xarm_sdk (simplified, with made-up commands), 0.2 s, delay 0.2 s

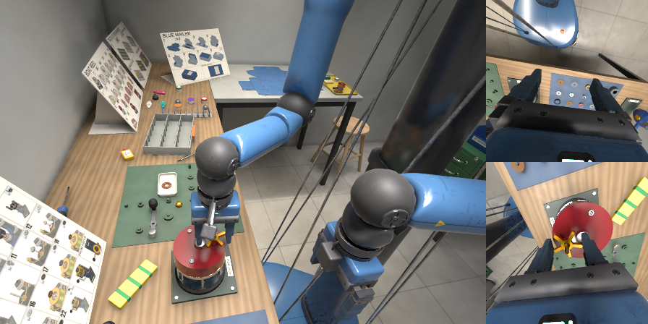R 350 34 142, 0 0 -100, 100 -7 0, 54. L 159 202 192, 0 0 -100, 0 100 0, 94. Base. Camera 407 399 645, -22 -76 -61, -97 21 9
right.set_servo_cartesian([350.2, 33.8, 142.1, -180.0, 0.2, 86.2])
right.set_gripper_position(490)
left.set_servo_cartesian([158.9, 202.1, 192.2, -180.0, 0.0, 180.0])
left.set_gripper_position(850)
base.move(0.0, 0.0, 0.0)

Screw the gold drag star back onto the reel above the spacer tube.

right.set_servo_cartesian([350.9, 33.1, 142.9, -180.0, 0.2, 85.2])
right.set_gripper_position(595)
left.set_servo_cartesian([159.2, 201.8, 192.2, -180.0, 0.0, 180.0])
base.move(-0.1, 0.0, 0.0)
